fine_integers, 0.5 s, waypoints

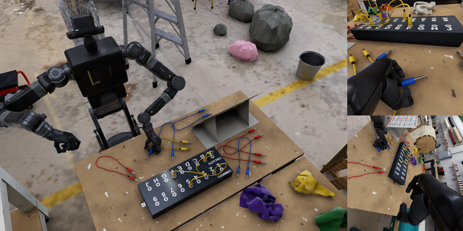R 435 -300 334, 41 -11 -91, 26 97 0, 17, tips 17 25 106, 17 69 107, 6 43 74, -10 40 66, -21 39 60. L 429 92 -2, 27 -42 -86, -84 -53 0, 17, tips 17 -25 107, 17 -69 108, 6 -44 74, -10 -40 67, -21 -39 60. Base. Camera 1244 -154 1365, -57 29 -77, 48 88 -3
43499,-30011,33424,3551,26845,-758,1664,1677,2468,10640,1698,6921,10748,623,4344,7432,-978,4035,6594,-2094,3901,5958,42869,9220,-178,24653,-13584,6661,1661,1684,-2466,10667,1702,-6890,10752,633,-4364,7450,-978,-4027,6652,-2127,-3900,5971,0,0,0

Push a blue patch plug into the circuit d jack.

43522,-30035,33406,3550,26840,-764,1683,1675,2464,10640,1660,6937,10751,623,4347,7444,-985,4075,6556,-2155,3909,5903,42880,9222,-168,24655,-13584,6662,902,1784,-2966,10667,1802,-6390,10752,631,-4363,7442,-979,-4029,6638,-2106,-3900,5985,4,-1,0
